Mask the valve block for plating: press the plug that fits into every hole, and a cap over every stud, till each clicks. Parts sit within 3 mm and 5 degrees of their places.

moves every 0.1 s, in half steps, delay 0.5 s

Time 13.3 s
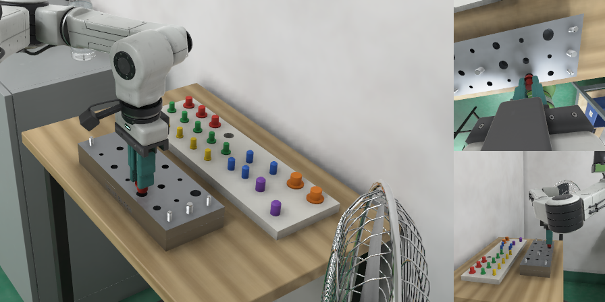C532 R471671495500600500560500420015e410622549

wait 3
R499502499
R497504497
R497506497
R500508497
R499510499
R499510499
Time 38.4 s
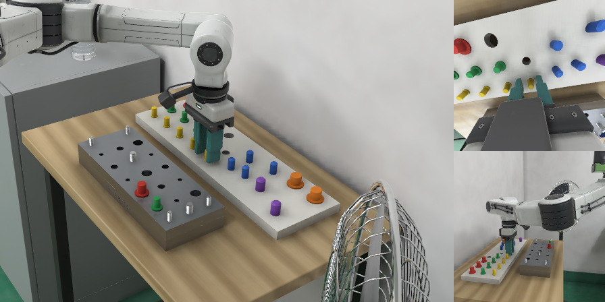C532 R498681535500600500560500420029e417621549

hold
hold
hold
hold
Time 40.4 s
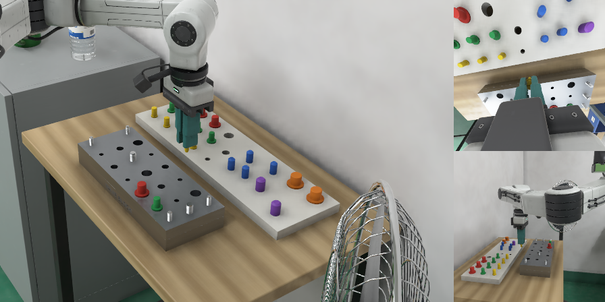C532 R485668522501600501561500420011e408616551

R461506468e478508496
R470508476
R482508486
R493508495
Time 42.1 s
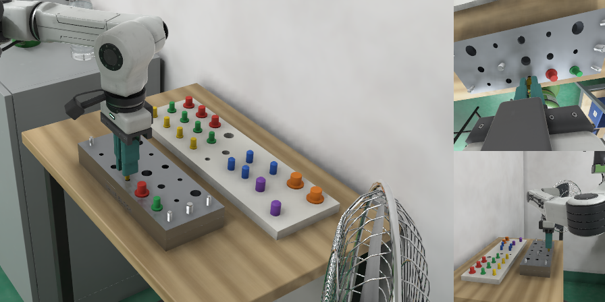C532 R463672505500600500560500420011e394620548

R499502501
R499506501
R499510501
R500512500
R499514501
R499514501
R500512500
R500512500
R497510500
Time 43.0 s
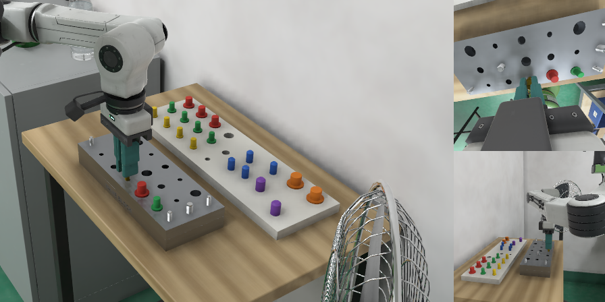C532 R463673505501600500560499420011e393621548

R497512500
hold
hold
hold
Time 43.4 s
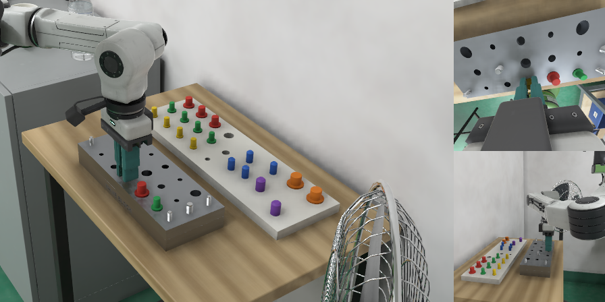C532 R463675505500600500561500420011e393623547

hold
hold
R497506500
R497500500
R497498500
R496496498
R496494498
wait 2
R497498500
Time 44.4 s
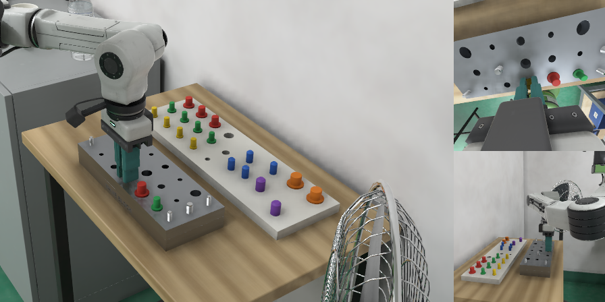C532 R463675505501600500561500420011e393623547

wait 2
R497490500
R497484500
R497480500
R499482499
R499486499
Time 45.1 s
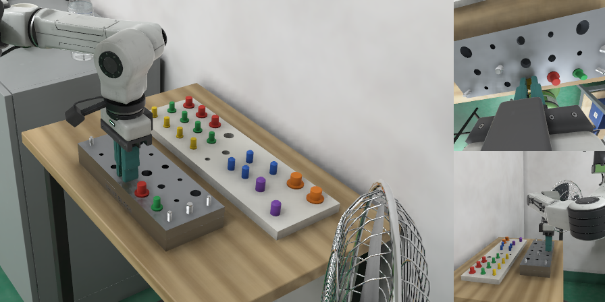C532 R463675505501600500561500420011e393623547

R500494500
hold
R500504500
R500508500
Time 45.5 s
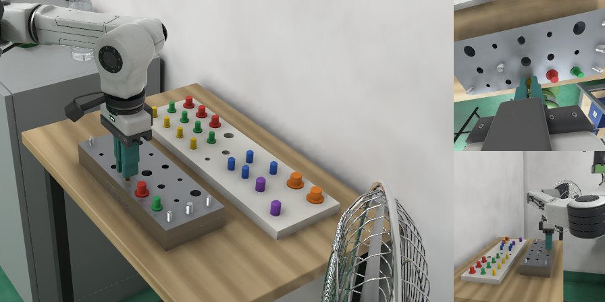C532 R463672505500600500561500420011e393621548

R500510500
R500512500
R497512500
R497514500
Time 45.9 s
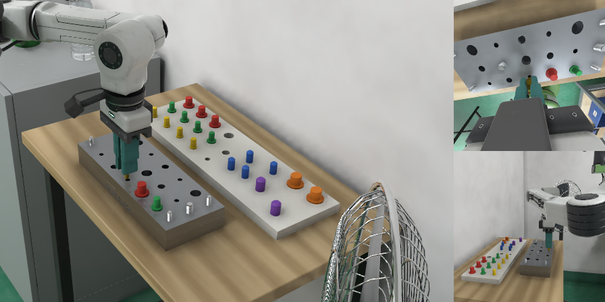C532 R463671505500600500560500420011e393621548

R497514500
R497514500
R497512500
R497510500
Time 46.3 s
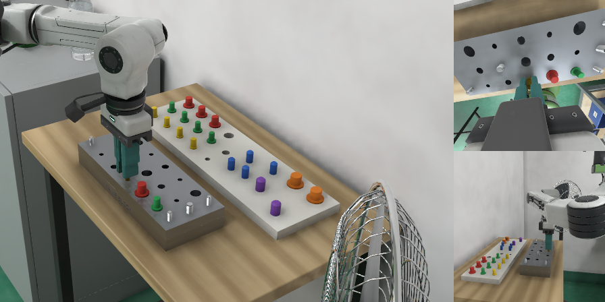C532 R463673505501600500561500420011e393622548

R497512500
hold
hold
hold
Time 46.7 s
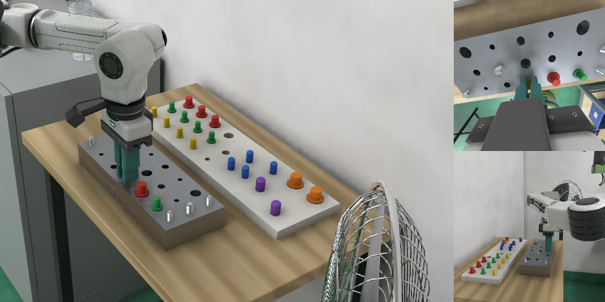C532 R463675505501600500561499420011e393623547

hold
hold
R496510501
R496508501
R497506500
hold
hold
hold
hold
R497502500
R497500500
hold
hold
hold
R497498500
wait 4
R497498500500500500518
hold
hold
hold
R497498500
hold
hold
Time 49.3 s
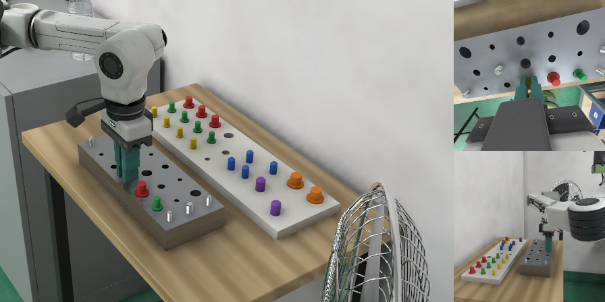C532 R463675505501600500561499420011e392623547

hold
hold
hold
R500494500
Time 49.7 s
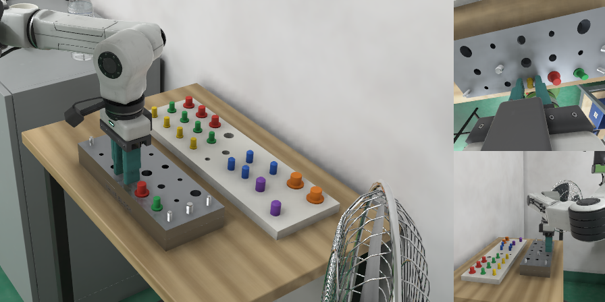C532 R463675505501600500561500420029e392623547

R501486501e505484503
R505474506
R510468515
R522474531
R536482546
R550490560
R558494569
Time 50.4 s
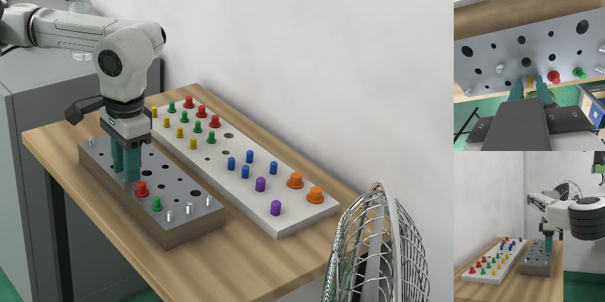C532 R463673505501600500560500420029e393621548

R562496576e534484508
R563494580e539480508
R560496583e538484507
R556498581
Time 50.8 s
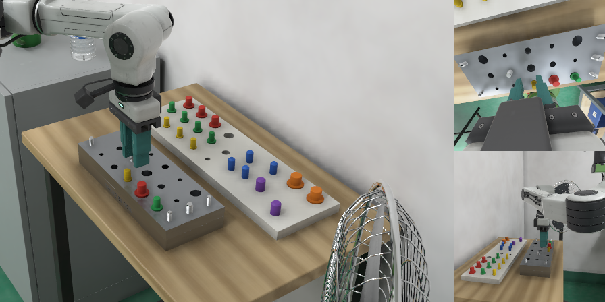C532 R469668513501600500560499420029e396617549

R553500578
R555504574
R550516565
R542532551e538504498
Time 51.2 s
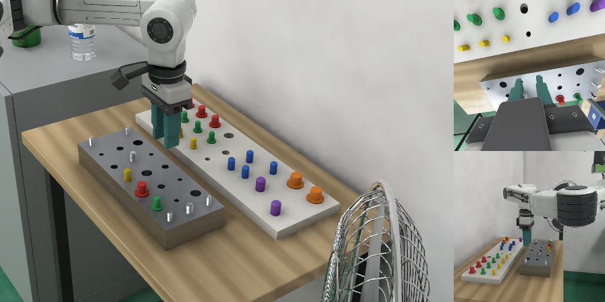C532 R482667529500600500560499420029e404614551

R529542533
R517546517
R508544506
R503536503
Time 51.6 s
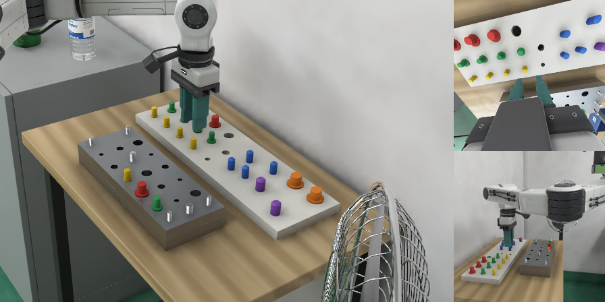C532 R494668545500600499560499420029e413614551

R501524501
R500514500
R500508500
hold
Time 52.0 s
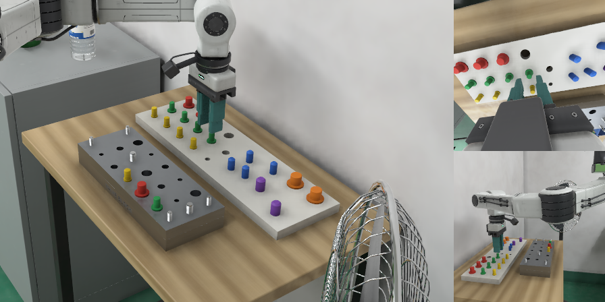C532 R499676552500600500561499420029e417618550

hold
hold
R501502499
R503504497500500500471
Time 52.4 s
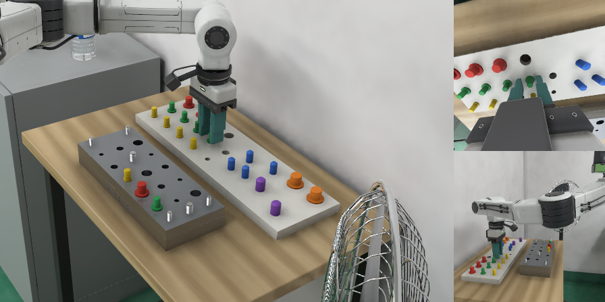C532 R499681552501600500560499420029e417620550

R501504499
hold
hold
hold
hold
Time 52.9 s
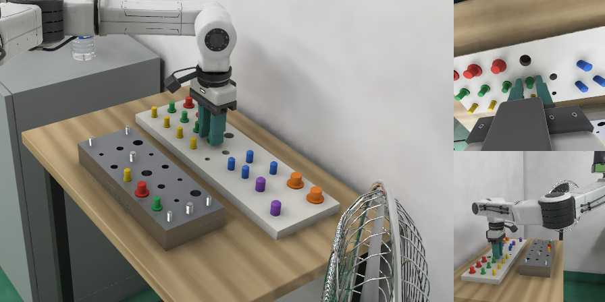C532 R500682552501600500560500420029e417620549

hold
hold
hold
hold
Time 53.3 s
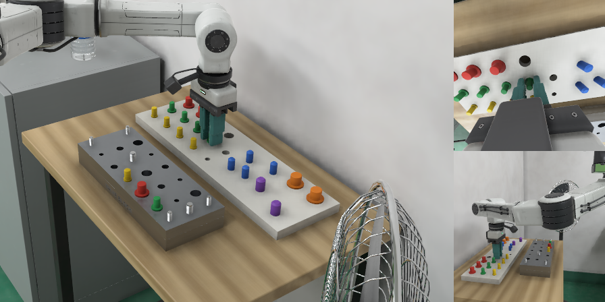C532 R500682552501600500560500420019e417620549

R499500499500500500514
R499500499500500500505
hold
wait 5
R501496499
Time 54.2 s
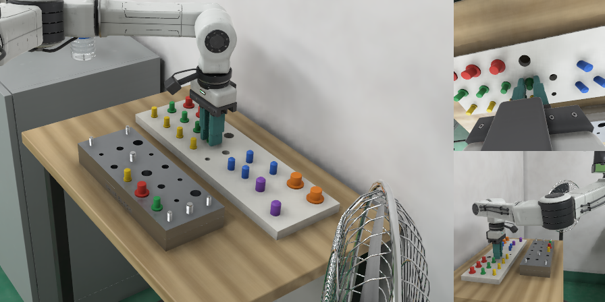C532 R500682552501600500560500420027e417620549

R501492499
hold
R500496500
R500498500500500500476
hold
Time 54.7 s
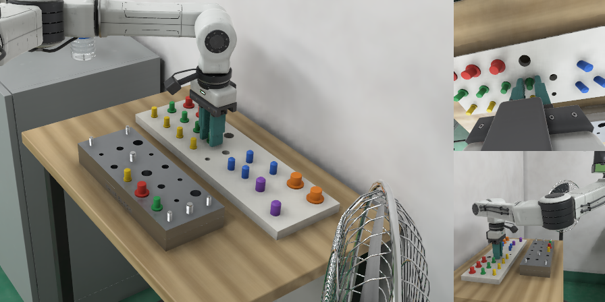C532 R500682552501600500561499420024e417620549

hold
hold
hold
hold
hold
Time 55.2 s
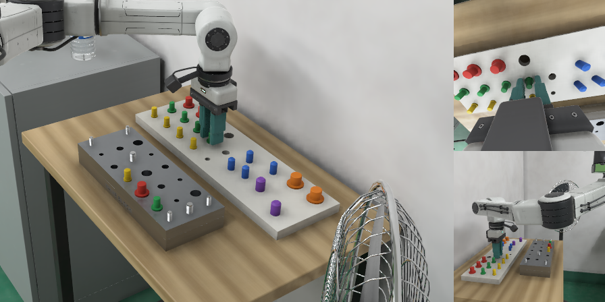C532 R500681552501600500560499420024e417620550

hold
hold
hold
R499494499
